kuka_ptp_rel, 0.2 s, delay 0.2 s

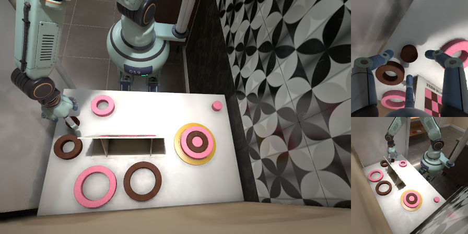R joints 35 28 110 8 36 -141, 364 -265 68, 0 0 -100, -17 99 0, 76, tips 0 -47 147, 40 23 147, -40 23 147. Torso joints 269. Base. Camera 663 33 792, -39 17 -91, 5 98 17

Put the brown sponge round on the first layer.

PTP_REL {A1 0.02, A2 0.34, A3 -0.09, A4 0.06, A5 -0.23, A6 -0.08}
GRIP(73.7)
SET_thumb({thumb_x 0.0, thumb_y 1.0, thumb_z -0.2})
